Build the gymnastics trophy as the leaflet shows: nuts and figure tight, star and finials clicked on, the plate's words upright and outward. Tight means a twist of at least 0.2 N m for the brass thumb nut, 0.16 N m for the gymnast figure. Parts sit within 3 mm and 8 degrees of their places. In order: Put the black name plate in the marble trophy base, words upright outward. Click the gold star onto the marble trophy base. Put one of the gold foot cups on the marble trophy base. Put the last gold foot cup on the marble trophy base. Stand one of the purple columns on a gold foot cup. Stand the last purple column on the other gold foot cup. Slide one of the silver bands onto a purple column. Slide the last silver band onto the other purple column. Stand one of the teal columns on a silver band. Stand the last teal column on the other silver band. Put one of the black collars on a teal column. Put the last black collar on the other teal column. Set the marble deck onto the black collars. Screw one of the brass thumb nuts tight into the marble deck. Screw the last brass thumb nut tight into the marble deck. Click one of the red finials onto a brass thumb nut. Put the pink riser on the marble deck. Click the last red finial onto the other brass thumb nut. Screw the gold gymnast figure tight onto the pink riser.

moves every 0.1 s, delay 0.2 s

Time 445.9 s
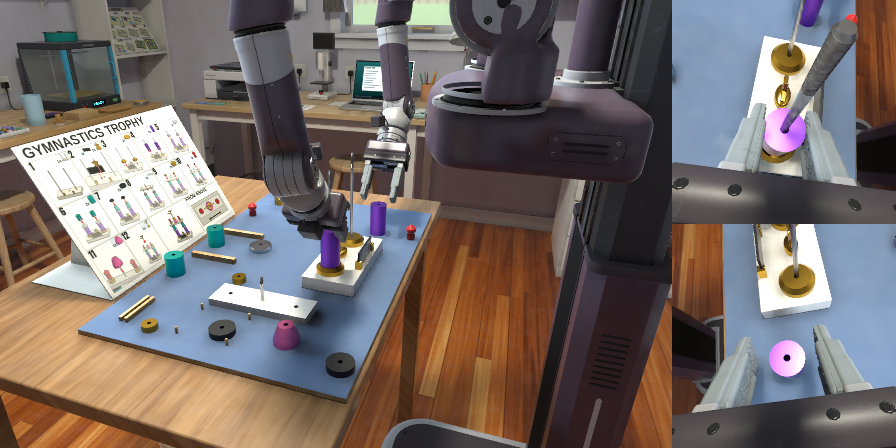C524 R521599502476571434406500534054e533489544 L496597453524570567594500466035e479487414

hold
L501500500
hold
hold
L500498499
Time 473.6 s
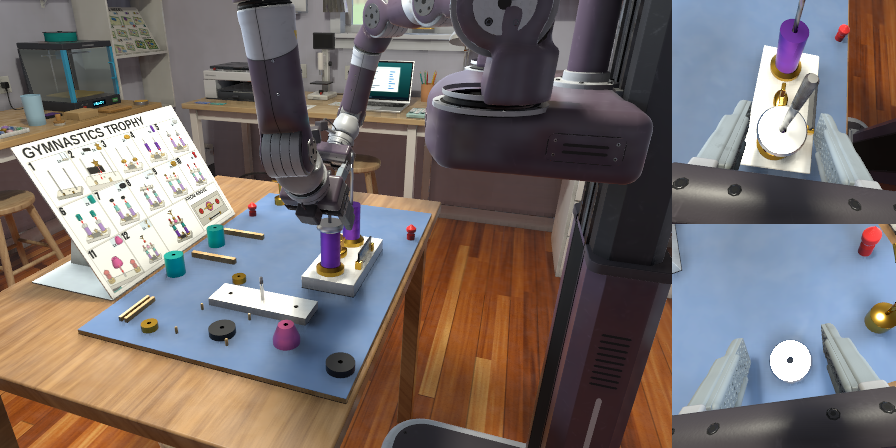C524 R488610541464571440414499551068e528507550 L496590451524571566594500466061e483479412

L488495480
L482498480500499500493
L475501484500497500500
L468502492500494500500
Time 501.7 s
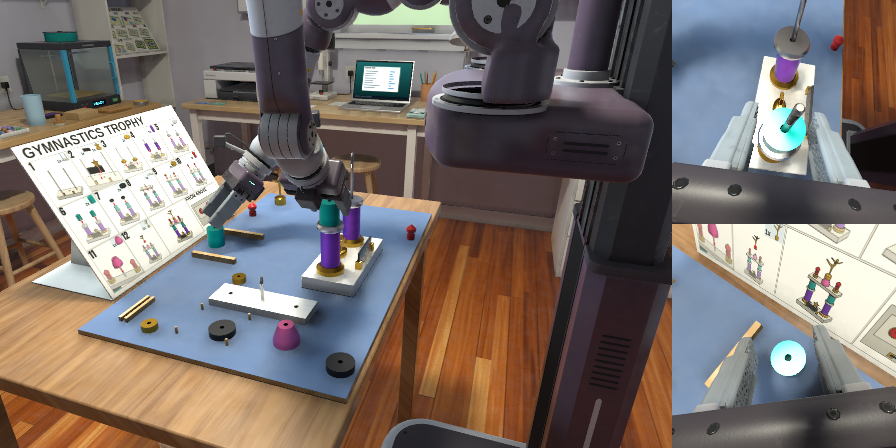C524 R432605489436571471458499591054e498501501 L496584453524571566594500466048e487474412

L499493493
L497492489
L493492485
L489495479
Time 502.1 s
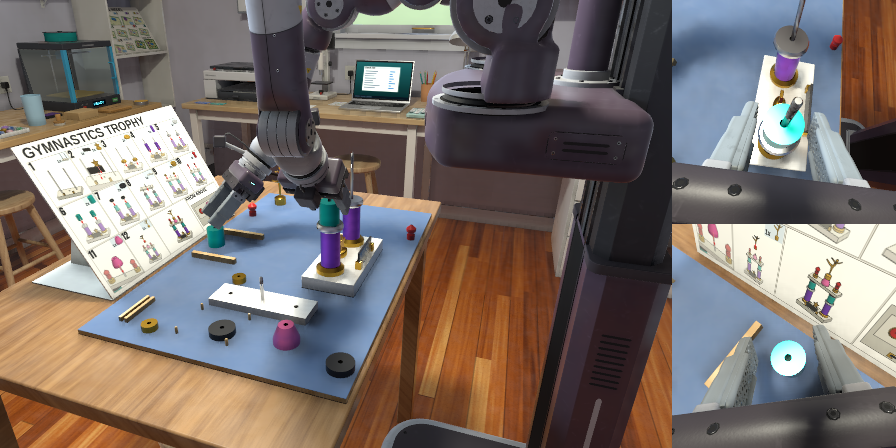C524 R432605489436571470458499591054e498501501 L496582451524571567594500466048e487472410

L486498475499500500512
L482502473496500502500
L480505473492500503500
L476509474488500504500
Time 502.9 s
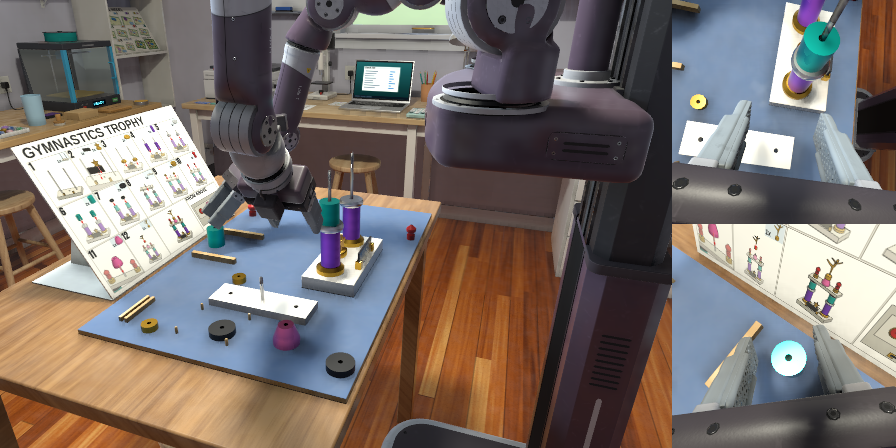C524 R432605489436571471458499591054e498501501 L481584432520581555594500466060e483469399

L472515475482500507500
L472518477482500507500
L472521480481500507500
L473524482482500506500
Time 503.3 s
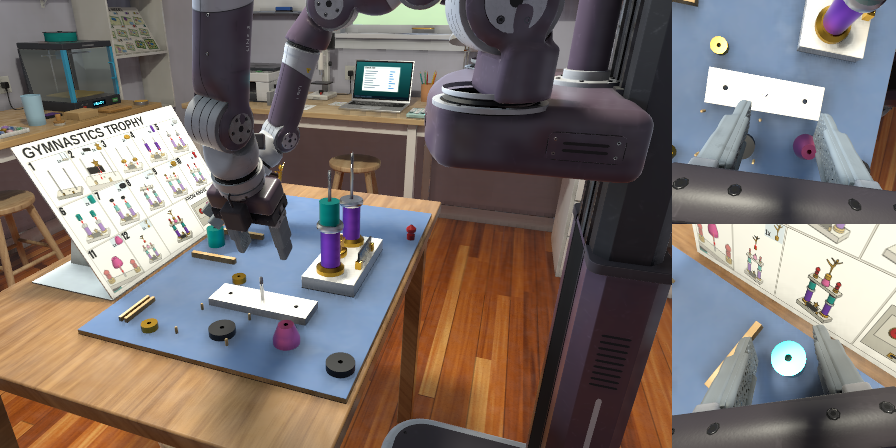C524 R432605489436571471458499591054e498501501 L469590421512593534594500466060e480469400

L474526485483500506500
L480525489486500506500
L486523493490500505500
L494520496494500504500
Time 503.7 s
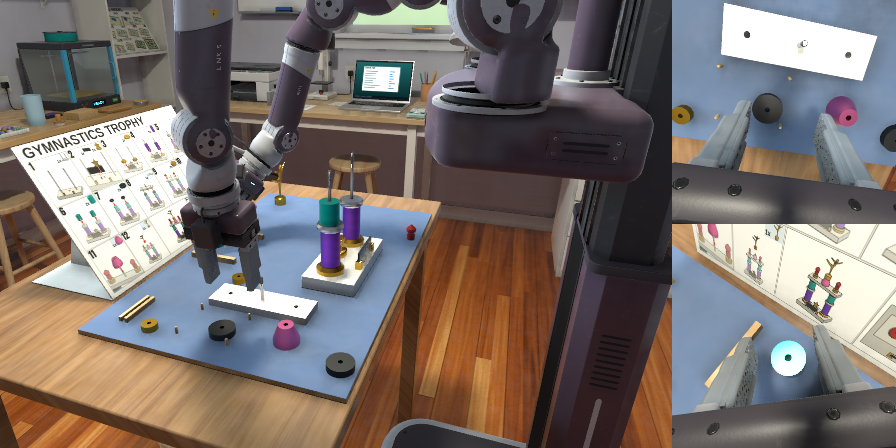C524 R432605489436571471458499591054e498501501 L459599414506599513594499466060e472476405

L499517499
L501514501
L501511501
L501507501
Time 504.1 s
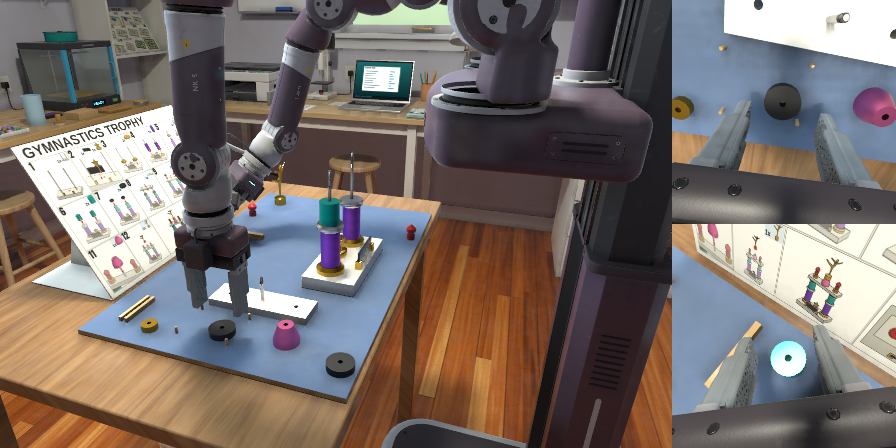C524 R432605489436571471458499591054e498501501 L454608411501600500594499466060e467483409

hold
L501500500
hold
hold
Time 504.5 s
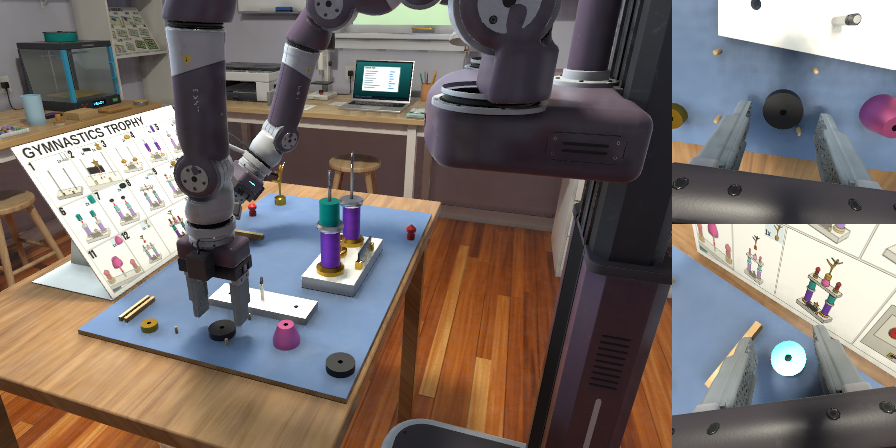C524 R432605489436571471458499591054e498501501 L454613411500600500594500466060e467487409

hold
R501500500
R501501500
R501504500
R501507500
R501509500
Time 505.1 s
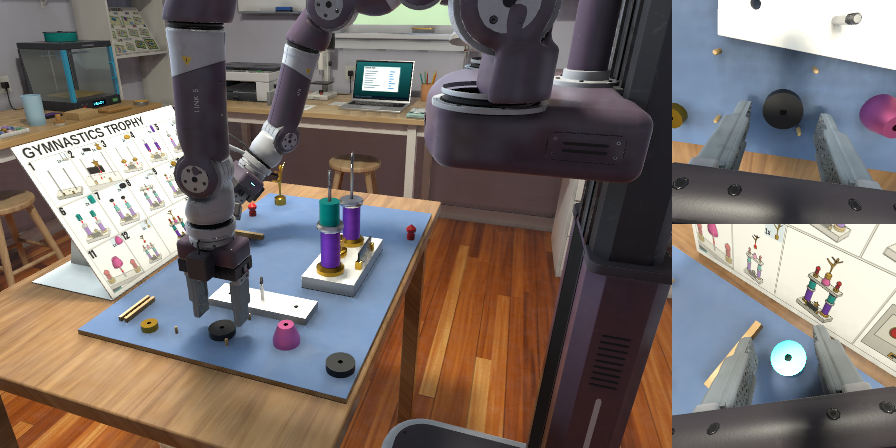C524 R432606489436571471458499591054e498502501 L454613411500600500594500466060e467487409

R501509500
R501509501
R502509500
R501507500
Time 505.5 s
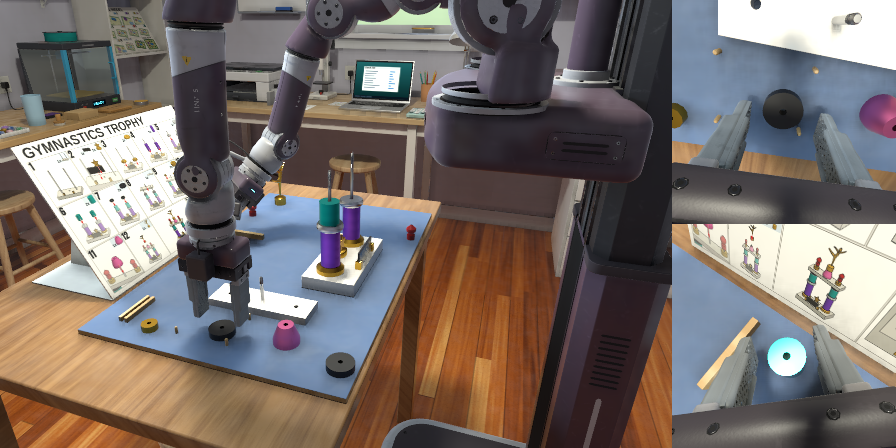C524 R431609489436571470458499591054e498506501 L454613411500600500594500466060e467487409

R501505500
R500503501
hold
hold
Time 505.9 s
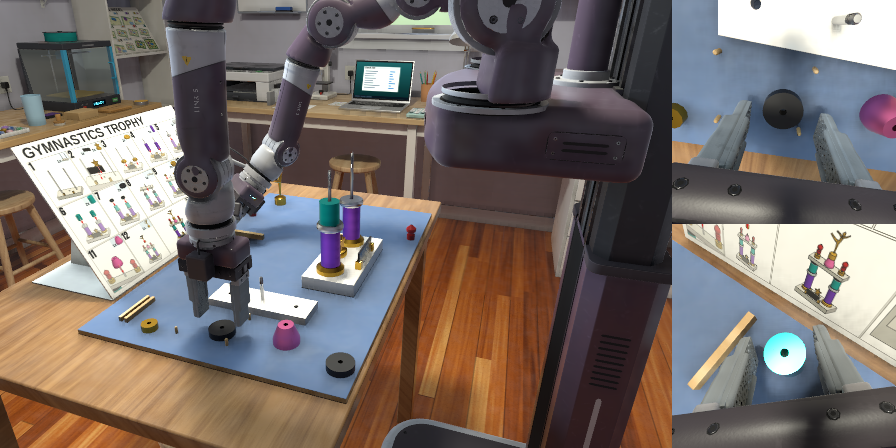C524 R431613489436571470458500591054e498509501 L454613411500600500594500466060e467487409

hold
R502499500500500500460
R501499500500500500460
R501499500500500500460
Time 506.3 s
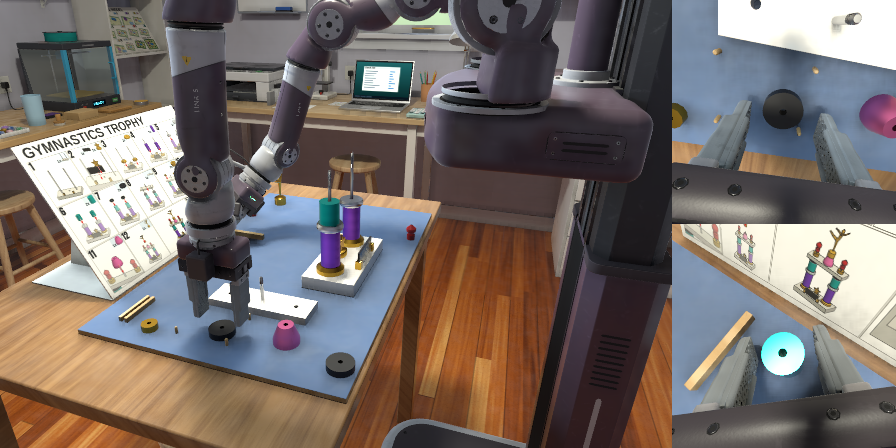C524 R431614489436571471458499591054e498510501 L454613411500600500594500466060e467487409

R501499500500500500490
R501499500500500500490
R501499500500500500490
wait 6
R502499501
hold
hold
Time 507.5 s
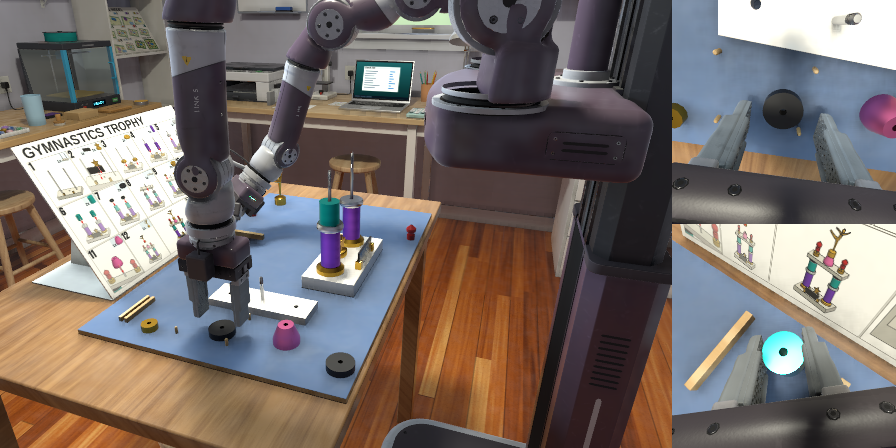C524 R431614489436571471458500591034e498510501 L454613411500600500594500466060e467487409

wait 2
R501498500
R501495500
R501492500
R503487500
R505481500
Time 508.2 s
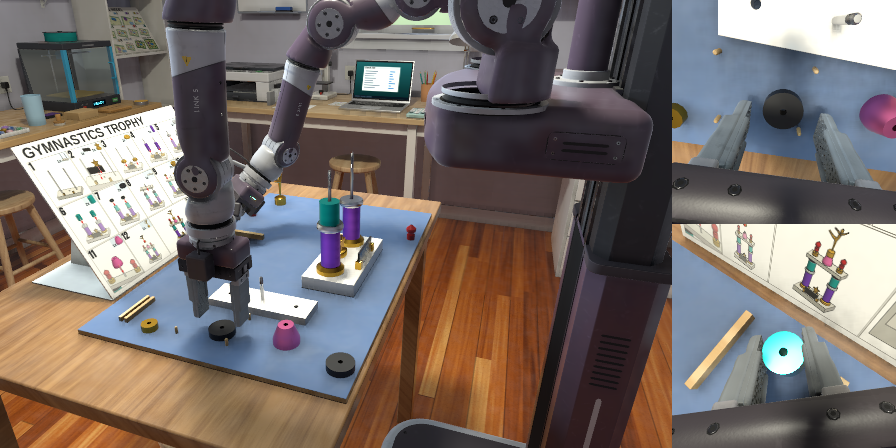C524 R431613489436571471458500591034e498509501 L454613411500600500594500466060e467487409

R510474501
R514468502499499500500
R519464502499497500500
R523462501500495500500
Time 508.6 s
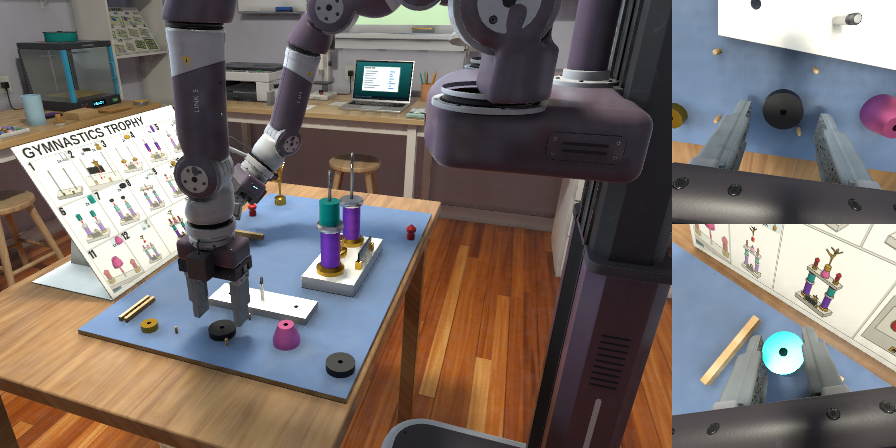C524 R433606489436571471458499591034e498501501 L454613411500600500594500466060e467487409

R530463500500491500500
R535465498499487500500
R538468497499484499500
R540471496499482499500
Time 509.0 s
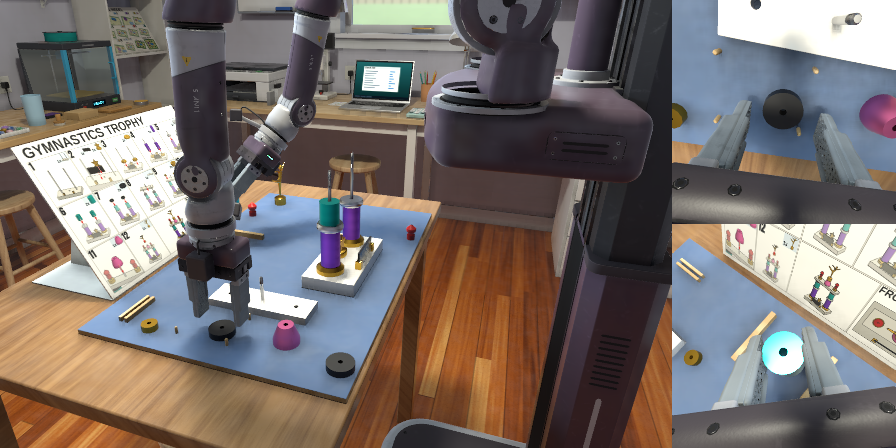C524 R441592490437571468454499589034e502484504 L454613411500600500594500466060e467487409

R541471496499481499500
R541470496500481499500
R541469496500482500500
R541470497499482500500
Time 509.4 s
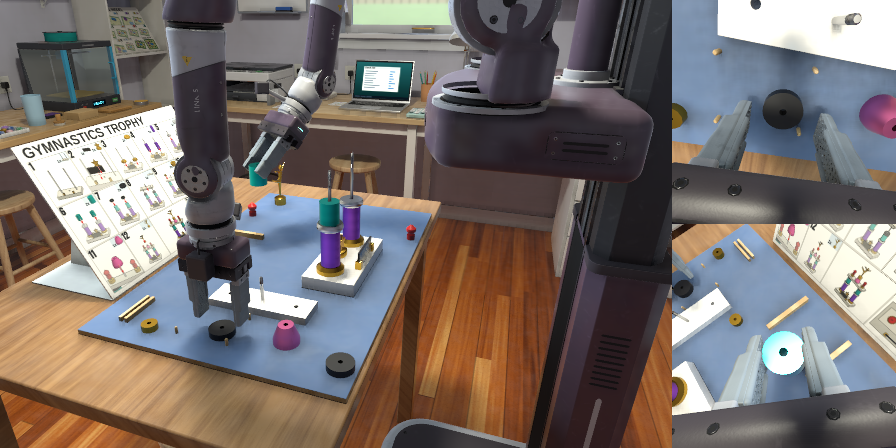C524 R457579489446571455435499576034e509471509 L454613411500600500594500466060e467487409

R542470497499481499500
R541471496499481499500
R540473495499483499500
R538476495500485499500
